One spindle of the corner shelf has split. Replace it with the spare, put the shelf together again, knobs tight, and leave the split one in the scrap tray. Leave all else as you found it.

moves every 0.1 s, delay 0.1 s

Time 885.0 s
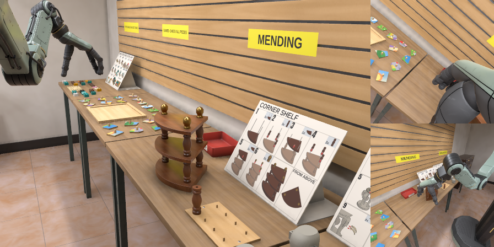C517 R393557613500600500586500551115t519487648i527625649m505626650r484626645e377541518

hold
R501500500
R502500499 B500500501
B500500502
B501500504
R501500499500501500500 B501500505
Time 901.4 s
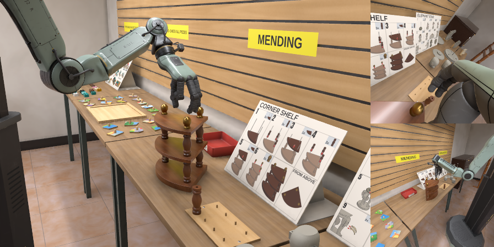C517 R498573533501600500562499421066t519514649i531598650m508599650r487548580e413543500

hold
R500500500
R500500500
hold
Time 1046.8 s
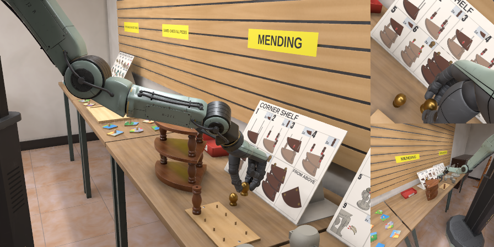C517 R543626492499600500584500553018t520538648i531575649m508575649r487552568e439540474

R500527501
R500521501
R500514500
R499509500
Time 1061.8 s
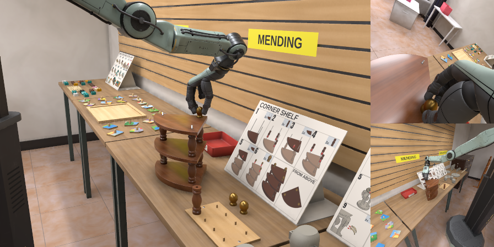C517 R512585566500600500424500565018t519537648i531573649m507574649r486552567e464507514

R500500502500502500500t500500499
R500500501500508500500t500501500i500501500m500501500
R500500500500515500500t500501500i500501500m500501500
R500500500500521500500t500499500i500503500m500503500
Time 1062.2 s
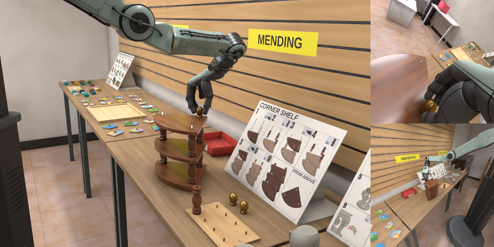C517 R512585566500600500427500569022t519534648i531576650m507575649r486552567e462510513

R499500500500524500500t500494500i500508500m500507500r500498503
R499500499500525500500t501489501i499512500m500511501r500497507
R500501499500529500500m501509501r500497508
R500501500501533500500t501495500r500498507
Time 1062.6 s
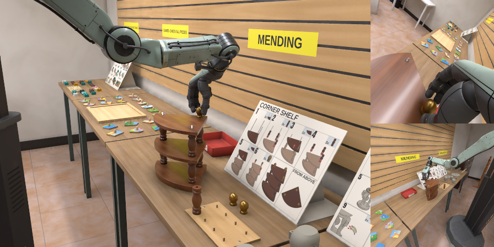C517 R512584566499600500455500589035t519529648i531583650m507582649r487550571e452524506

R499500500501535499500t500499500i500501500m501502500r500500505
R499500499500536499500r500500504
R499500500500536500500m500501500
R500500500500536500500
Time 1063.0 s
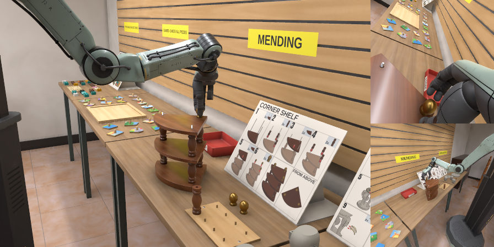C517 R512584566500600500507500600046t520524649i531588650m508588650r487549578e437537500

R500501500500535499500
R500501500500533499500
R500500501499532499500
R500500501499531499500
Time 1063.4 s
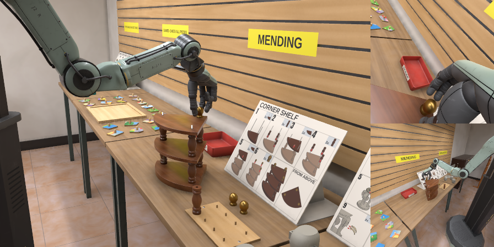C517 R512584566499600501557500582046t519524649i531588650m508588650r487548580e425545498

R500500501500531499500
R500501500500531500500
R500501500499531500500
R499501501499532500500
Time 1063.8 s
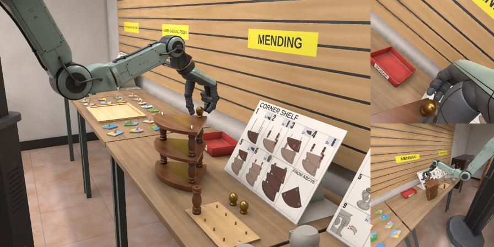C517 R512584566500600501589500546046t519524649i531588650m508588650r487548580e419547499

R499500501499533500500
R500501501498533500500
R500500501498534500500
R500500500499535500500
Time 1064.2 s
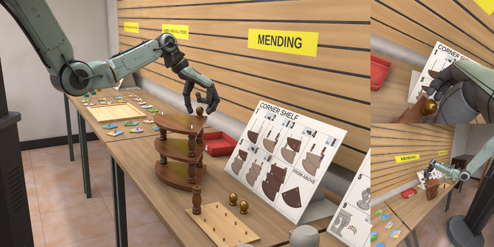C517 R512585566500600501600500497046t519524649i531588650m508588650r487548580e419545506

R501500500499536500500
R500500500498536500500
R500499500498536501500
R500499500499535501500
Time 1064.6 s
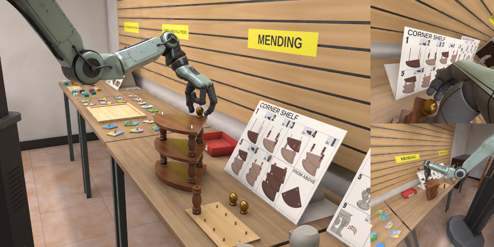C517 R512585566501600501583500445046t519524649i531588650m508588650r487548580e424538517

R500499501499534501500
R500500501499532501500
R500499500499528501500
R500499500500525501500
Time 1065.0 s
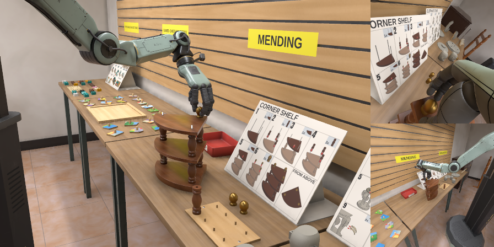C517 R512585566501600500544500410046t519524649i531588650m508588650r487548580e435525529

R500499500500522500500
R499499499499518500500
R499499499500510501500
R500499500
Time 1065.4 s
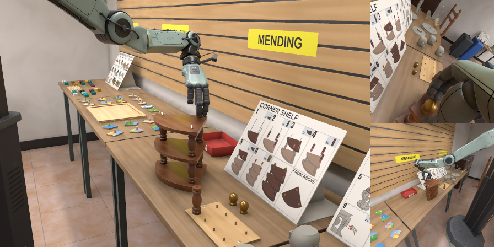C517 R512585566501600499511499401046t519524649i531588650m508588650r487548580e444510537

hold
hold
hold
hold
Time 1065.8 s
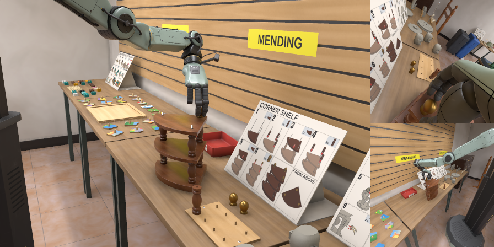C517 R512585566500600500509500400046t519524649i531588650m508588650r487548580e446509537

Rt500504500i500497500m500496500
Rt500508500i500493500m500493500
Rt500510500i500490500m500490500
Rt500510500i500490500m500495500
Rt500504500i500495500m500495500
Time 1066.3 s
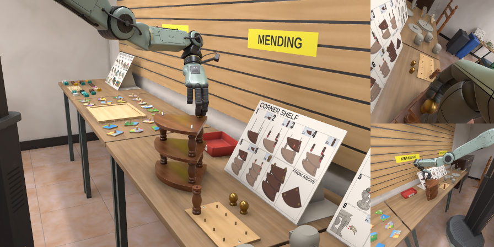C517 R512585566500600500509500400029t520532649i531580650m508580650r487548580e446509537

Ri500499500m500499500
Rt501510497i499496499m500495498r500500499
Rt502523493i498490497m499490496r500500496
Rt503527490i498487496m499488495
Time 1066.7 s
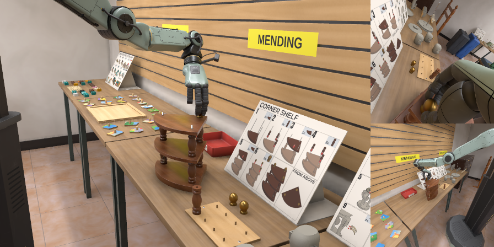C517 R512585566500600500509500400021t520536648i530576650m508576649r487548579e446509537

Rt503528489i498487495m499488495r500500496
Rt503529489i498485495m500487495r500500497
Rt503527490r500500497
Rt502525491i499486496m500489496r500501497
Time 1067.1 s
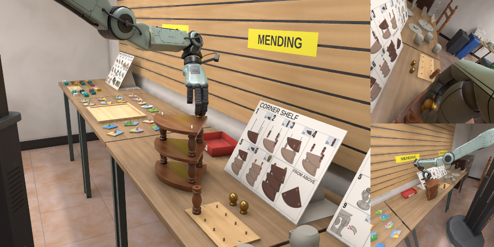C517 R512585566500600500509500400019t520538648i530575649m508575649r487548574e446509537

Rt502523492i499488496m500490496r500501497
Rt502521494i499490497m500491497r500501497
R500499499500498500500t501517495i498492498m500493498r500501497
R500499499500494500500t501515496i498493498m499494498r500501497
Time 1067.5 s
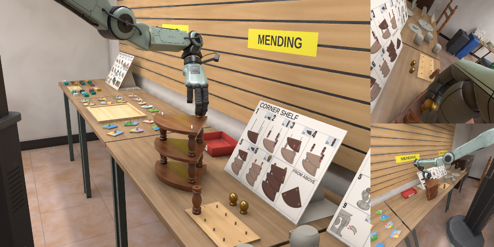C517 R512585566500600500509500400019t520537648i531575650m508575649r487550570e446509537

R500499499500490500500t501513496i499494498m499495498r500501498
R500500499500485499500t501511497i499495498m500496498r500502499
R500500500500482499500
R500500499500482500500t501512497
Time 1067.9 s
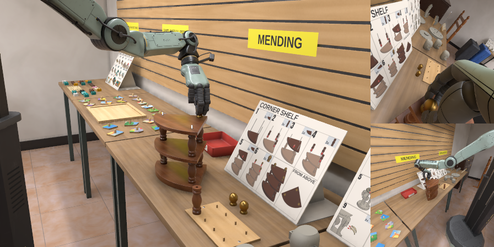C517 R512585566500600500527500404020t520536648i531575649m508575649r486552568e441516534

R500500499500482500500t501516495i499492498m500494498
R500499500500482499500t501519495i499491498m500493498
R500499500500482499500t501519494
R500499500500482500500
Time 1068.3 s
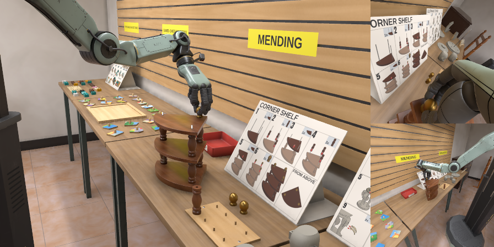C517 R512585566500600500553500415020t520537648i531575650m508575649r486552568e434527528

R500500499500483500500t501516495i498493497m499494497
R501500499500482499500t500513496i499494498m499495498
R501500500500482499500t500512497m500496498
R500499500500482500500t501514496m500496498
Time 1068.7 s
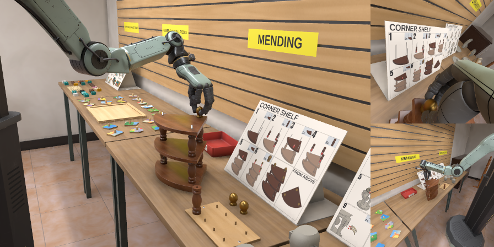C517 R512585566500600499574499433020t520536648i531575649m507575649r486552568e428534522

R500499499501482500500t501516495i499493498m500494498
R500500499501483500500
R500499499500483500500t501517496i498492498
R500499499500482500500
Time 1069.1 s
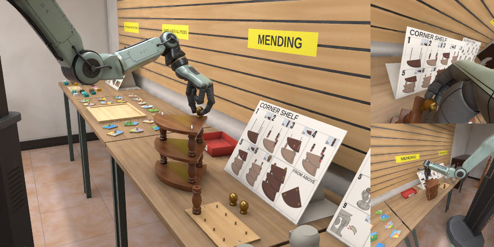C517 R512585566500600500590500456020t520537648i531575650m508575649r486552568e423539515

R500499500500482500500
R500500499501482500500t500514496i499493498
R500500499501482500500t500511497i499494498m500496498
R500500499500482500500t499508498i499495499m500497499
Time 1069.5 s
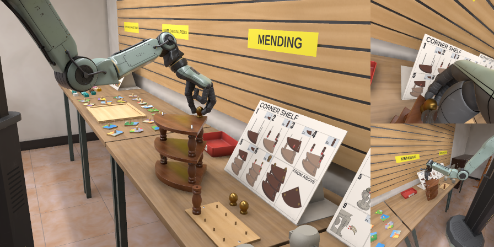C517 R512585566500600500599500483020t520537649i531575650m508575649r486552568e420543509

R500500500500482500500t499506498i499496499m501498499
R500500500501483500500t499505498i500497499r500499500
R500500499501483500500t499505499m500499500r500499501
R500500499500482500500t500507498m500498499r500499502
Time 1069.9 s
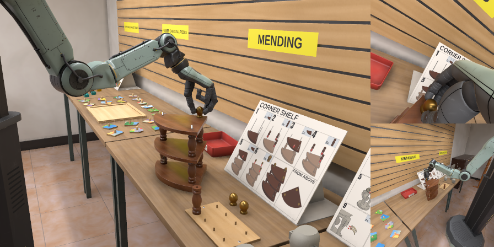C517 R512585566500600500599500510021t520535649i531575650m508575649r487552568e418545504

R500500500500482500500t500511497i499494498m500496498
R500500500501482500500t500514496i499493498m500494498r499500500
R500500500501482500500t501515496i499492498r500500499
R500499500500482500500t501517496i498491498m500493498
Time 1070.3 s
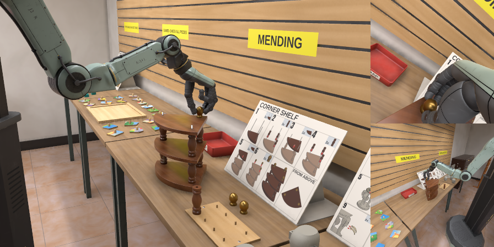C517 R512585566500600500593499538020t519536648i531575650m508575649r486551569e418547501

R500499500500482500500i498492498r500501499
R501500500501483500500t501515496m500494498
R501500500501483500500t500511497i499494498m499496498
R500500500500482501500t500508498i499496499m500497499r500500499
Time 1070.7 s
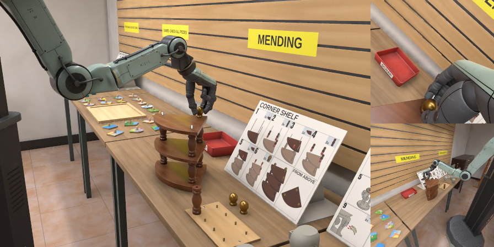C517 R512584566501600500579499562020t520536649i531575650m508575650r486552568e419546498

R501500500500482501500t500506498i500497499m500498499
R501500500500482500500t500505499m500499500r500499501
R500500500500482500500t500504499i500497499r500499502
R500500500500482500500t500507498i499497499
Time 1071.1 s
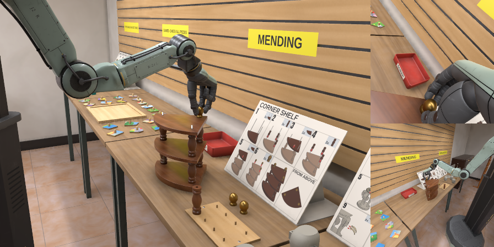C517 R512584566501600500558500581021t520535649i531575650m508575650r486551568e424545498

R500500500500482501500t500508498i499496499m500498499
R500500499500483501500r500500499
R500500499500483500500t500510497i499494498m500496498
R500500499500482500500t500511497r500501499
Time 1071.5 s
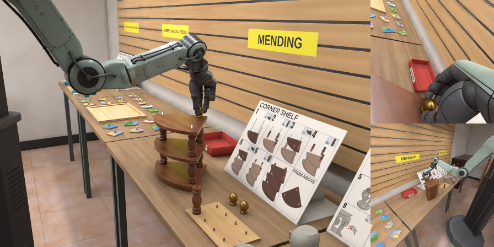C517 R512585566500600500534500594021t520536649i531576650m508575650r486551569e429542498

R500500500500482501500t500512497m500495498r500501499
R500499500500482501500t500514496i499492498m500494498
R500499500500482500500t501516496i499491498m500493498
R500500500500482500500
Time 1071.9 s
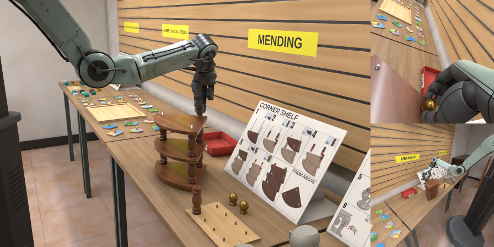C517 R512585566500600500506500600020t520537648i531575650m508575649r486552568e436538499

R500500500500483501500
R500500500500483501500t500513497i498493498m500495498
R500500500500482500500t500510497i498495498m500496498
R500500500500482500500t499507498i499496499m500498499
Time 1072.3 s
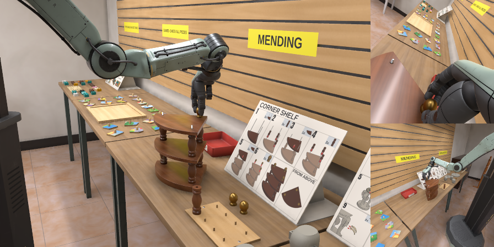C517 R512584566500600501479499598020t520537649i531575650m508575650r486552567e444532502

R500500500500482500500t499505499i499497499
R500500500500482500500t499506499i499495499r500499501
R500500500499482500500t500508498m500496499
R500500500499482500500
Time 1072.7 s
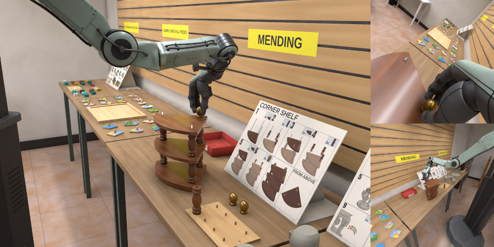C517 R512584566500600501452499588021t519536649i531576650m508575650r486551568e452525505

R500500500500483500500m500497499r500501499
R500500500500483500500t500507499
R500500500500484500500t500506499i500496499
R500500500499488500500m500498499
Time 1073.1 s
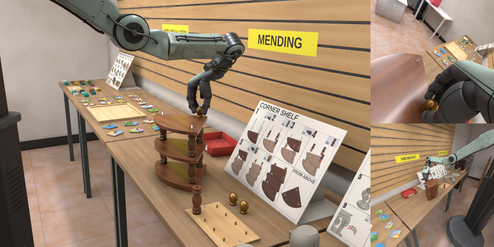C517 R512584566500600501430500572020t520536649i531576650m508575650r486552567e459514510

R500500500499493500500t500505499r500499501
R500500500500497501500t499503499i499497499m500499499r500499502
Ri499498499r500498504
R500500500500500500500t499503499m500499500r500499504
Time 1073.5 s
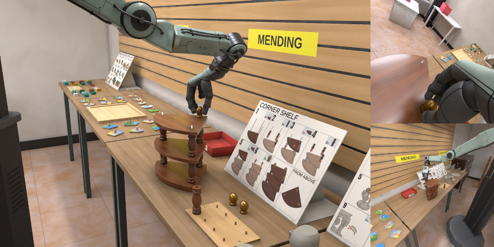C517 R512584566499600500424499565021t519536649i531576650m508576649r486551569e464506514

Rt500506499i499496499m500498500
R500500500t501509498i499494499m500496499r501500500
Rt500505499i500497499m500498499r500500499
R500500501t500499500i500501500m500501500
hold
Rt500499500i500501500m500501500
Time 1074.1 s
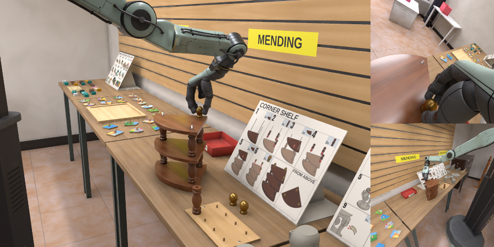C517 R512584566499600500424499565023t519535649i531576650m508576650r486550571e464506514

R500500500500504500500t500499500i500501500m500502500
R499500500500512500500t500498500i500502500
R499500500500518500500t500495500i500506500m500505500r500500501
R499500500500522500500t500492500i500509500m500508500r500499504
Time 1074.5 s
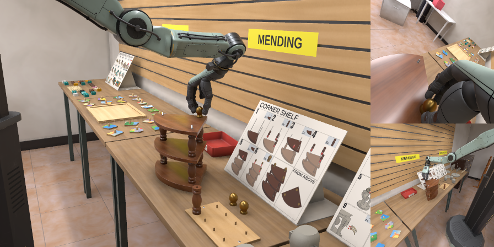C517 R512584566499600500432500574026t519533649i531578650m508578650r486550571e461511512

R499500500500524500500t500492500i500509500m500509500r500499506
R499501499500528500500r500499506
R500501500500532499500i500502500r500499504
R500501500500534499500r500499503
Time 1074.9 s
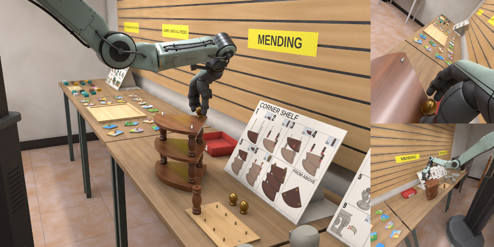C517 R512584566499600500467500594044t519525649i531588650m508588650r486549577e450526505

R499500500501535500500
R499500500501535500500
R499500500500536499500
R500501500500535499500
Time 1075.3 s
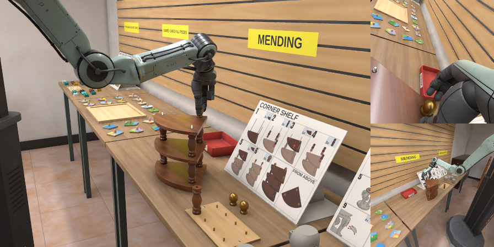C517 R512584566499600500521500598045t519524649i531588650m508588650r486548580e436539499

R500501501500534499500
R500500500499533500500
R500500500499532500500
R500501501500531499500
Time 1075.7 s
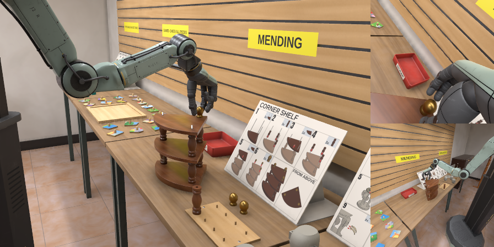C517 R512584566499600501567500574045t519524649i531588650m508588650r486548580e424545498

R499501501499531499500
R500500500499531499500
R500501500499531499500
R500501500499532500500
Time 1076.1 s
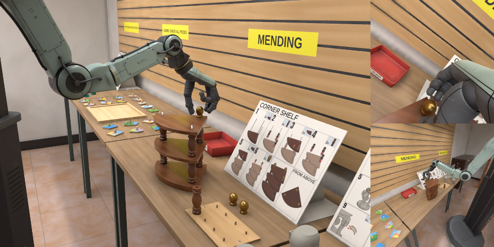C517 R512584566500600501594499534045t519524649i531588650m508588650r486548580e418546500

R500501501499533500500
R500500501499534500500
R500500500498534500500
R500500500498535500500
